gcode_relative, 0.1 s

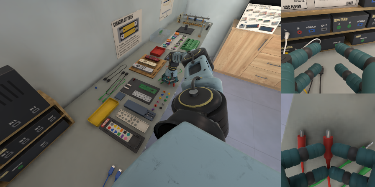R 300 -720 816, 0 0 -100, 87 50 0, 6, tips 18 -11 108, 19 11 109, -19 7 108, -19 -7 108. L 344 403 1010, 94 -17 -31, -17 -98 0, 20, tips 19 18 131, 19 -18 131, -19 -18 131, -19 19 131. Base. Head -54 49. Camera 97 -65 1431, 38 -54 -75, -81 -58 0

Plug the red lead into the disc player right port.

T1 G91 G1 X0.0 Y0.0 Z0.0 A0.0 B0.0 C0.0 S0.0
T2 G91 G1 X0.0 Y0.0 Z0.0 A0.0 B0.0 C0.0 S19.4
